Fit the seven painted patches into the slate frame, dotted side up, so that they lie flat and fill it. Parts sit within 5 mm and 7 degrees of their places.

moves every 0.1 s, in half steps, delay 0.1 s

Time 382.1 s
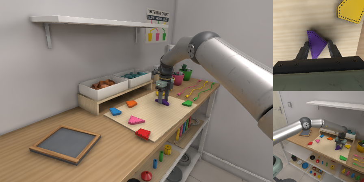C522 R541598462500600501569500572051e552512375

hold
R500500500500500500497
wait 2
R500496500
R500490500
R503474499
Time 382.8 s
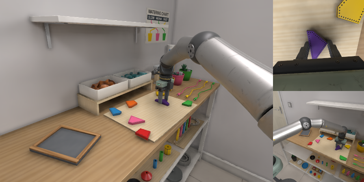C522 R541597462500600501569500572050e552512375

R503456499
R496436494
R484426486500498500500
R467434468500494500500
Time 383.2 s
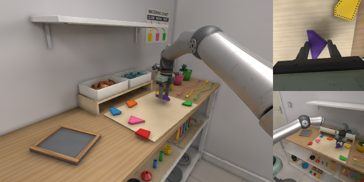C522 R541586461500600501569500572050e552504372

R454452450500492500500
R441472438500492500500
R435488431500490500500
R435498431498490499500
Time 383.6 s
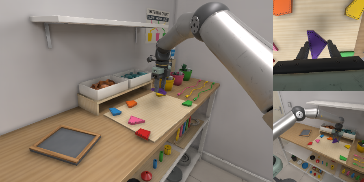C522 R530577449500600501565499576050e546490362

R434500433498490499500
R433498435500490500500
R433496435500490500500
R433500435500490500500
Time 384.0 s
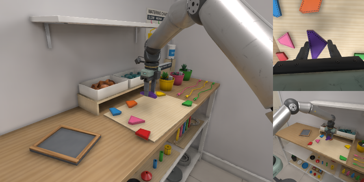C522 R517577436500600501560499580050e542483355

R435502436500490500500
R436498434498490499500e471480461
R436496434498490499500
R435498436500490500500
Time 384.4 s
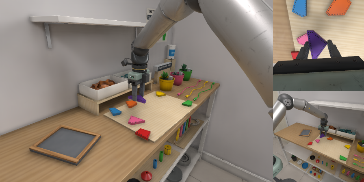C522 R500576419500600501552499585050e534477344

R435498438500490500500
R431502434500490500500
R432502433500488500500
R437500432498490499500
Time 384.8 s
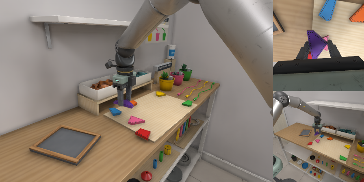C522 R485576404500600501545499589050e529474337

R438498433497490501500
R438500433499490502500
R438500433500490500500
R437502430500490500500
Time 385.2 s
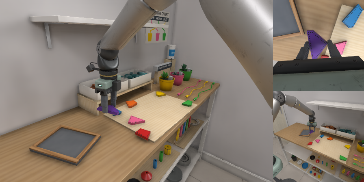C522 R472576389499600501538500592050e525473330

R437504430500492500500
R438506434500492500500
R441508444500494500500
R454510455500496500500
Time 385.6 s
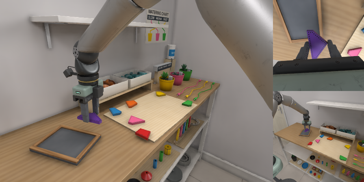C522 R458577374500600501532499595050e519474324

R467510466500496500500
R479508480
R489504490
hold
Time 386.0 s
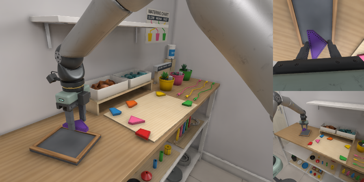C522 R451579367500600501530499595050e516475322

hold
hold
R500500500
R498502499
R494506494
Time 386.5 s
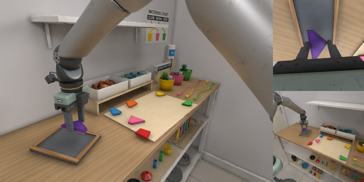C522 R451580367500600501530499595050e516475322

R490512486
R486516480
R482520477
R481524476
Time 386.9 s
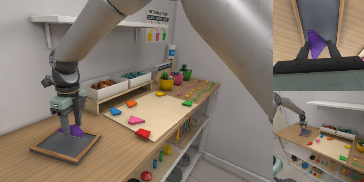C522 R448583363500600501530499595050e513477321

R484528478
R489532482
R496534488
R498530493
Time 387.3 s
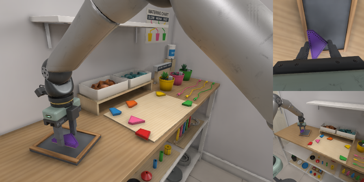C522 R445590359500600501530499595050e510480321

R501522498
R500514500
R501508503
hold
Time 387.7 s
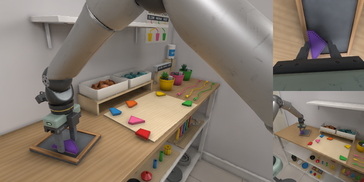C522 R445593359500600501530499595050e509481321

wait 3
R499502497
hold
R501502498
R501504498
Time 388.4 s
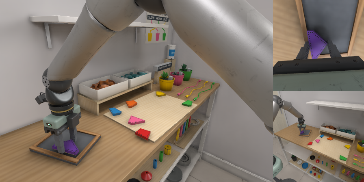C522 R445594359500600501530499595050e508482321

R501506498
R500508500
R500508500
R498506499
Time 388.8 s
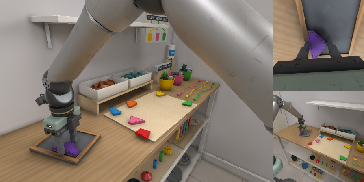C522 R445595358500600501530499595050e508482321

R498504499
R500504500
hold
hold
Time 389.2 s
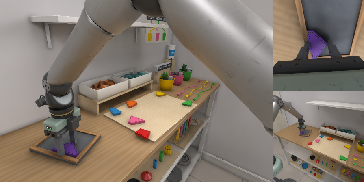C522 R445596358500600501530499595050e508483322

hold
hold
R500502500
hold
hold
R501504498
hold
R501504498500500500497
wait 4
R499504497500500500512
hold
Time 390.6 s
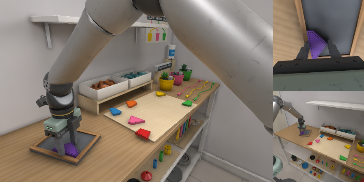C522 R445596358499600501530500595050e508483322

R499504496
hold
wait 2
R500500500
R500494500
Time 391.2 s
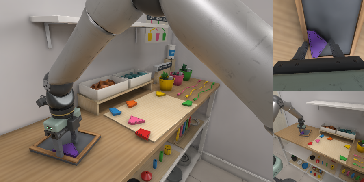C522 R445596358499600500530500595062e508483322

R500476500
R501456503
R508438509500504500500
R518430521501508498500
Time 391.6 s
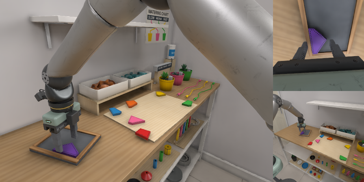C522 R446587359499600501531500595062e511478320

R532442543500516500500
R544466564500522500500
R551484574500526500500e517494518
R551494574500528500500
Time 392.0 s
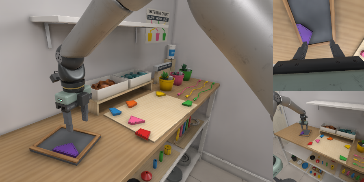C522 R455578372499600501546500589062e517474323

R550500576500528500500
R551502579500526500500
R552502577500526500500
R553500575500528500500
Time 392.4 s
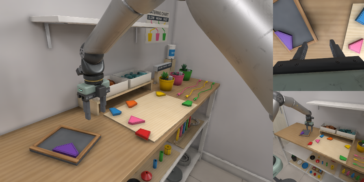C522 R466579389499600501563500577062e520476330

R551500574500528500500
R551502574500526500500
R551500579501526498500
R555498580501528498500
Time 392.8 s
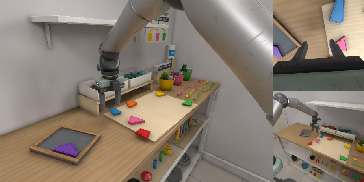C522 R478578406500600501578499562062e523480338

R553498579500528500500
R550500576500526500500
R545510579502522501500
R542522580502520501500
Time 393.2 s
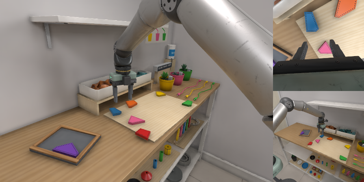C522 R489579424500600501589499546062e525486348

R539528579500520500500
R532528574500516500500
R526522562500512500500
R519516544500510500500
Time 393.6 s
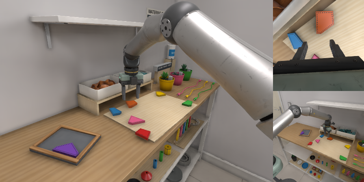C522 R496584439501600500594499535062e527496357

R512510527
R504506514502502501500
R501502504
hold
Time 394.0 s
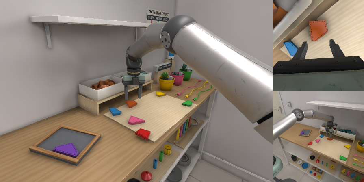C522 R498586444500600501595499531062e529503362

hold
hold
R499502502500500500514
R501504503
R500510506
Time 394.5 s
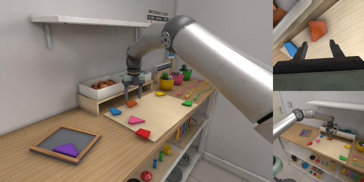C522 R498587444500600501595499531076e529503362

R498516512
R496522518500502500500
R497526520
R497532516
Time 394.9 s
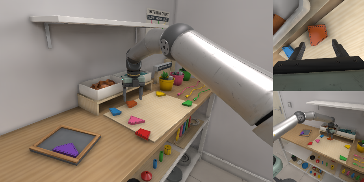C522 R498590447500600501595499530076e529508364

R496532511
R500526506500502500500
R501520503
R502512501
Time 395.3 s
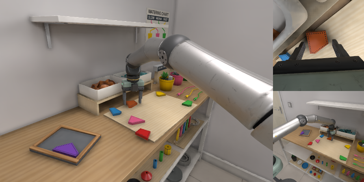C522 R497597449501600501596499529076e529515367

hold
hold
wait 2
R498498499500500500497
R497496501
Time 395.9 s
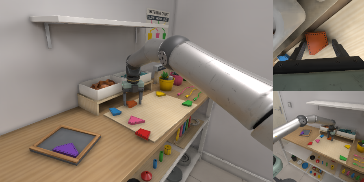C522 R497598449501600501596499529076e529516367

hold
R500500500
hold
R500500500500500500497
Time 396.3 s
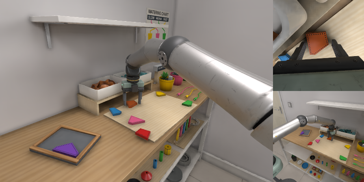C522 R497597449501600501596499529073e529516367

hold
R500500500500500500497
hold
R501500498500500500497
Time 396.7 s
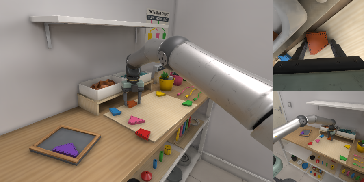C522 R497597449501600501596499529067e529516367

hold
R500500500500500500497
hold
R500500500500500500497
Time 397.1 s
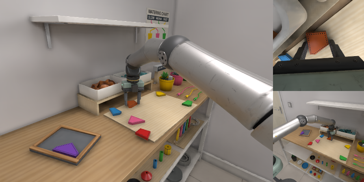C522 R497597449501600501596499529061e529516367

hold
R500500500500500500497
hold
R500500500500500500497
hold
R500496500
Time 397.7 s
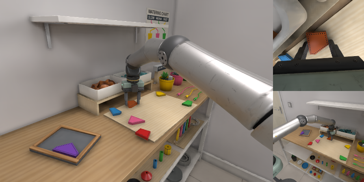C522 R497597449501600501596499529057e529515367

R503492499500500500497
R503476497
R503460492500498500500
R498448476500494500500
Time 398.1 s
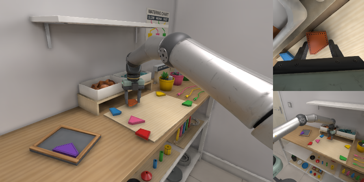C522 R498592448500600501595499530057e529511366

R490446456500488500500
R475458437500484500500
R467476423500480500500
R461486415500476500500
